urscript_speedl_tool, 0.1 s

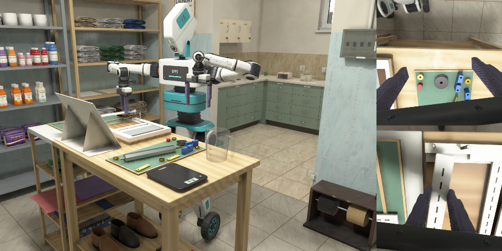R -410 472 2045, 0 100 1, 61 1 -79, 32. L 57 357 1765, 0 100 0, 82 0 -57, 128. Base. Camera 572, 0 26 96, 100 -1 0

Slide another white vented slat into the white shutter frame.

speedl(in_tool([0.006, 0.012, 0.107, 0.00, 0.00, -0.36]), a=5) # right
rq_move(211) # right
speedl(in_tool([0.000, 0.000, 0.000, 0.00, 0.00, 0.00]), a=5) # left
rq_move(0) # left
set_base([0.000, 0.000, 0.00])
